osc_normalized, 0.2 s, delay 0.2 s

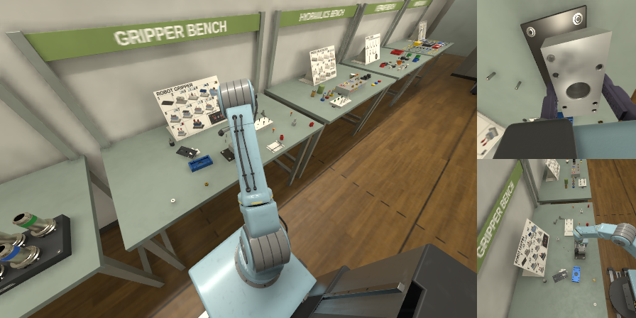R 557 -295 67, 0 0 -100, -100 2 0, 56. Base. Camera 3 135 663, 54 -42 -73, -62 -78 0

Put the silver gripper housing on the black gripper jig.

[0.020, 0.011, -0.016, -0.002, 0.009, 0.000, -0.27, 0.000, 0.000, 0.000]
